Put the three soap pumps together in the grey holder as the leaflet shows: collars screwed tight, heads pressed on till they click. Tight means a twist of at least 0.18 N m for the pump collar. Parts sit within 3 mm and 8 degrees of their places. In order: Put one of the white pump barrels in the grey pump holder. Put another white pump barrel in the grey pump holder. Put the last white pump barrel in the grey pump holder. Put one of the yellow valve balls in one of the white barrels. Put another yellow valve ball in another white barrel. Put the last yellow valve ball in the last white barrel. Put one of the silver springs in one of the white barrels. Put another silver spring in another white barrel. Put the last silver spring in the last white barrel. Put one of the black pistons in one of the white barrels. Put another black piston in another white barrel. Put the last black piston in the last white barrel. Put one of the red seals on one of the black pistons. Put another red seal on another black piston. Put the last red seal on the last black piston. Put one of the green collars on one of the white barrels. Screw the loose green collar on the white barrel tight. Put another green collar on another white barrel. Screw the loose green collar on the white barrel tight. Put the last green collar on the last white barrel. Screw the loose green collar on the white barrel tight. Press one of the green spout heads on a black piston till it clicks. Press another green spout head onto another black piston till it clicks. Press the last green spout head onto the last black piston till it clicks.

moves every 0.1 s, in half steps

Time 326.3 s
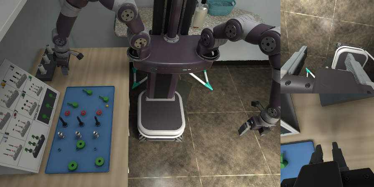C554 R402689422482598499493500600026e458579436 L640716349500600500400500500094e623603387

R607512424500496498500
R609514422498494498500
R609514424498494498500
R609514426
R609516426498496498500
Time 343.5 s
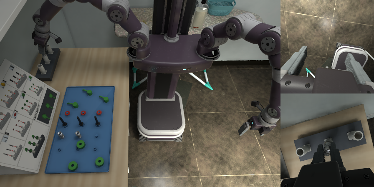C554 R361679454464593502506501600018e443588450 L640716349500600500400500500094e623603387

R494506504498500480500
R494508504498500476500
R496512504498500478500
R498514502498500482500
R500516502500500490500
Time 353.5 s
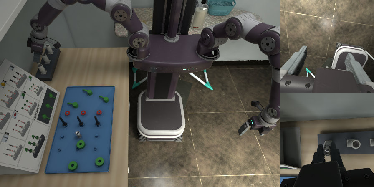C554 R362675433457590492483500598018e447586443 L640716349500600500400500500094e623603387

R502500500
hold
hold
hold
R502506502500500498500
R502512502500500496500
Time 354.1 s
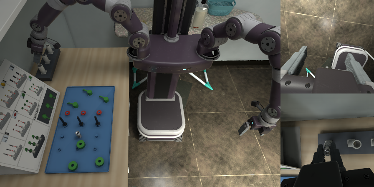C554 R361676433458590492483500598018e446586443 L640716349500600500400500500094e623603387

R504512502
R504510502
R506506504
R508504504
R508502504500500498500
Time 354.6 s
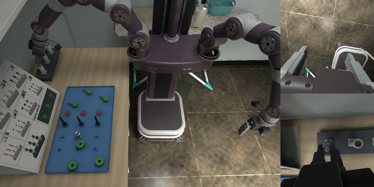C554 R362678433459591492483501598018e445587443 L640716349500600500400500500094e623603387

R506502502500500496500
R502502502502500490500
R498504502502500484500
R496508500504500478500
R494508500504500476500
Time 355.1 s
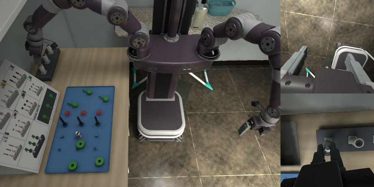C554 R362679433470595494483501598018e441591442 L640716349500600500400500500094e623603387

R494510502504500478500
R498514502502500482500
R500516502502500490500
R502516502
hold
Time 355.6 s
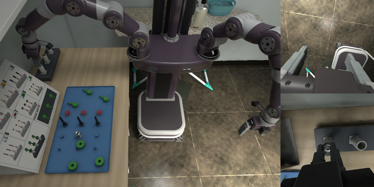C554 R360683433484599497483500599018e435598441 L640716349500600500400500500094e623603387

hold
hold
hold
R502500502500500500517
hold
hold
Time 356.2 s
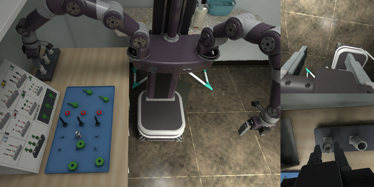C554 R360684433484599497483500599035e435598441 L640716349500600500400500500094e623603387

hold
hold
hold
R522496488498498502500
R542492471498496502500
R563488451500490502500
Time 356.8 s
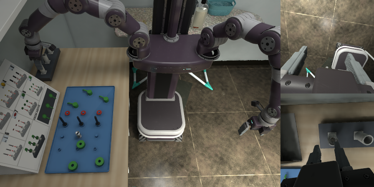C554 R366683428482598496480501598035e438594440 L640716349500600500400500500094e623603387

R579488433500486502500
R587490419500482502500
R587492411498480502500
R586496405498480502500e537472455 Le494502498
R582498401498482504504
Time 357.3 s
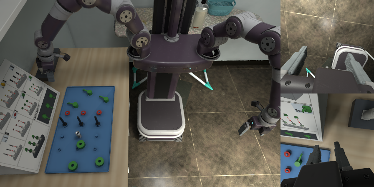C554 R389681404480598493464499593035e452583430 L640716349500600500400500500094e623603387

R574502397496482504500
R570506395496482504500
R566506391496484504497
R566508389496486504500
R566508387494488506500
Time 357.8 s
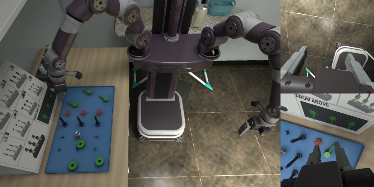C554 R406682374476596487451499587036e462581417 L640716349500600500400500500094e623603387

R566510387494490506500
R568512391496494504500
R568516393496494504500
R568522403494496504500
R565526417494496504500
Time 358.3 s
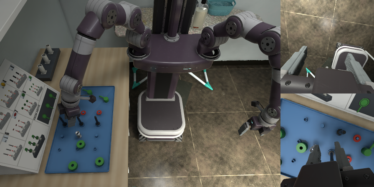C554 R422687347473595484447499585036e469586402 L640716349500600500400500500094e623603388

R551522441
R535516463498500502500
R518508484498500502500
hold
R502500502
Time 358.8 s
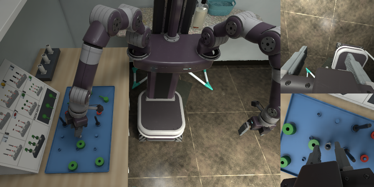C554 R430690338471594482446500584036e473590396 L640716349500600500400500500094e623603388

hold
R502502502
R502514502
R502528502
R502528504
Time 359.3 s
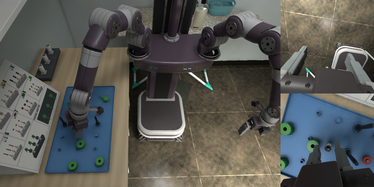C554 R430694337471594482446500584036e472592395 L640716349500600500400500500094e623603388

R502522504
R502514502
R502512502
R502508504
R502504504
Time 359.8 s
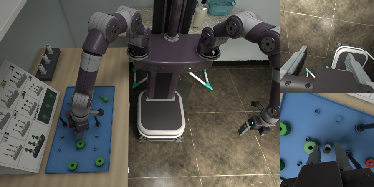C554 R429698337471594482446500584036e471595393 L640716349500600500400500500094e623603388

hold
hold
R502500502500500500478
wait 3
R504498504500500500495
hold
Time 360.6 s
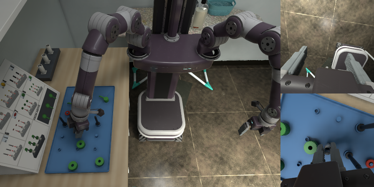C554 R430699338471594482446500584018e471595393 L640716349500600500400500500094e623603388

R502498502
hold
hold
R502482502
R502466504
R494458516
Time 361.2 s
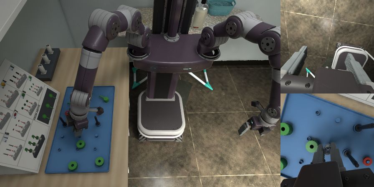C554 R429694338471594482446500584018e472593395 L640716349500600500400500500094e623603388

R479456532498498502500
R459458559498498502500
R441462585498498504500
R432468603498496506500
R428474613498496506500
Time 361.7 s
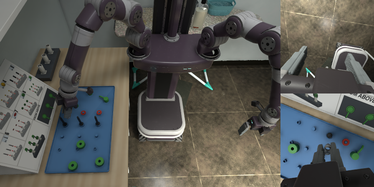C554 R417684355469593478444501583018e468583409 L640716349500600500400500500094e623603388

R428480619498498506500
R432484621498498506500
R438486621496498508500
R440486623496498508500
R442490629498498508500
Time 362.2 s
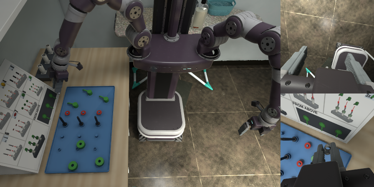C554 R399680387465590473441501581018e463578427 L640716349500600500400500500094e623603388

R444492631498500506500
R446492631498502506500
R448492629496502508500
R448492629496502508500
R448492627498502506500
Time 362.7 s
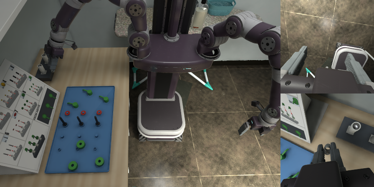C554 R384677422459586469441501581018e461582444 L640716349500600500400500500094e623603387

R446494627498504504500
R444494627498504506500
R442492629498506506500
R442490627
R448492621500504504500
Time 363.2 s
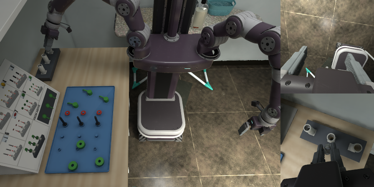C554 R367674459455584469444501583018e452589460 L640716349500600500400500500094e623603387

R452496611498506506500
R463498585
R475498558
R490500530
hold
